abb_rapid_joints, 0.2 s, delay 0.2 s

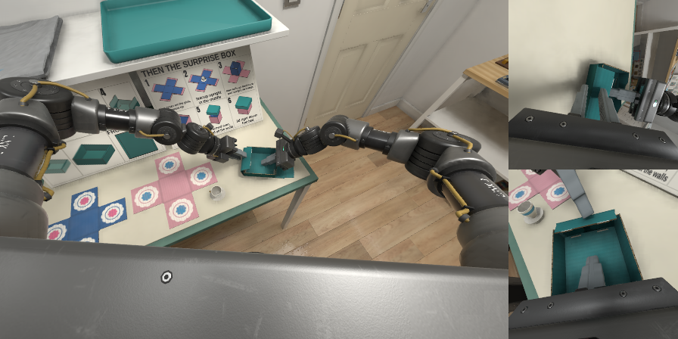R joints 65 26 -91 86 -38 6 52, 523 -13 23, 0 72 -69, 100 0 0, 0. L joints 81 35 -116 104 -18 -10 -27, 530 81 50, 26 -63 -74, -1 -76 64, 21. Torso joints 754. Base. Head 3 59. Camera 116 5 635, 52 3 -85, 6 -100 0
T_ROB_R: MoveAbsJ [64.7,26.3,-90.9,86.0,-38.3,6.1,51.7], vmax, fine, tool0;
T_ROB_R: g_MoveTo 0.0;
T_ROB_L: MoveAbsJ [81.0,34.6,-116.4,104.0,-17.6,-10.3,-27.4], vmax, fine, tool0;
T_ROB_L: g_MoveTo 21.3;
Set_torso [754.4];
Set_base [0.0,0.0,0.0];
Set_head [3.4,58.7];

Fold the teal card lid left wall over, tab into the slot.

T_ROB_R: MoveAbsJ [64.5,25.9,-91.4,85.1,-38.6,6.0,51.5], vmax, fine, tool0;
T_ROB_L: MoveAbsJ [84.4,28.0,-116.8,103.6,-26.4,-15.2,-20.7], vmax, fine, tool0;
T_ROB_L: g_MoveTo 21.5;
Set_head [3.3,58.7];
